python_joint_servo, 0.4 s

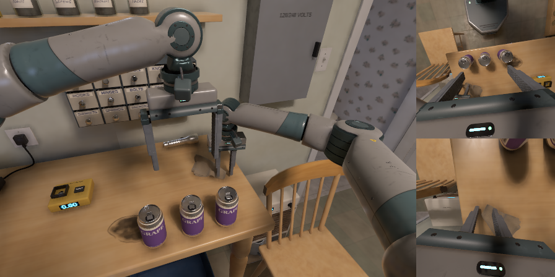R joints 80 38 -83 83 82 -90 54, 690 -268 906, 0 0 -100, 17 98 0, 40. L joints 104 4 -78 92 105 -102 91, 514 -94 1155, 0 0 -100, 0 100 0, 128. Torso joints 713. Camera 142 -29 1458, 79 -25 -56, -30 -95 0
right.servo_j([1.402, 0.668, -1.449, 1.453, 1.435, -1.569, 0.951])
right.gripper.move(0.040)
left.servo_j([1.818, 0.068, -1.368, 1.613, 1.829, -1.774, 1.596])
left.gripper.move(0.128)
torso.move(0.713)

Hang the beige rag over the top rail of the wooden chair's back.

right.servo_j([1.399, 0.669, -1.445, 1.461, 1.434, -1.572, 1.017])
right.gripper.move(0.023)
